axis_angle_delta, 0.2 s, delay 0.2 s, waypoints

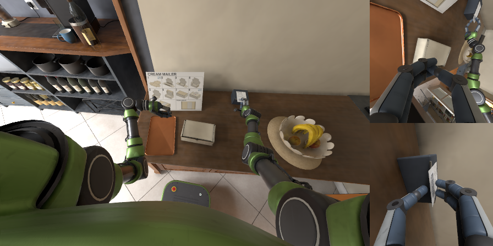R 833 -324 74, 98 5 -17, 17 1 98, 15, tips 0 -16 146, 12 17 146, -12 15 147. L 532 189 191, 17 -68 -71, 17 -69 70, 0, tips 0 -1 141, 12 2 144, -12 3 143. Base. Camera 101 12 849, 50 9 -86, 18 -98 0

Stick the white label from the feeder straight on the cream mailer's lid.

right position: 0.0 0.0 0.0; rotation: 0.28 0.49 0.82 0.5; gripper: 0.5; thumb: 0.0 0.5 0.0; index: 0.0 -0.4 0.0; middle: 0.0 -0.6 0.0
left position: 0.0 0.0 0.0; rotation: -0.97 -0.23 -0.13 0.6; thumb: 0.0 -1.7 -1.1; index: 0.0 1.4 -0.8; middle: 0.0 1.4 -0.8
base: 0.0 0.1 0.0
